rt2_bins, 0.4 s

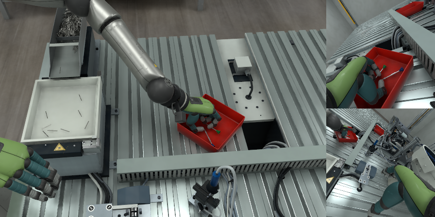R 524 0 270, 0 0 -100, 91 41 0, 96, tips 15 -12 123, 21 106 124, 4 106 125, -13 107 122, -28 104 102. L 707 452 3, 25 -4 -97, -64 -76 -14, 3, tips 18 -34 106, 18 -60 108, 7 -44 72, -10 -41 63, -22 -39 58. Camera 881 -93 806, -32 53 -78, 85 52 0

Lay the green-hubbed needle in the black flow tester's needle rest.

0 128 128 128 128 128 128 0 128 128 128 128 128 128 128 128 128 128 128 128 128 128 128 123 143 133 118 148 130 242 128 128 128 128 128 128 128 128 129 128 128 130 128 128 128
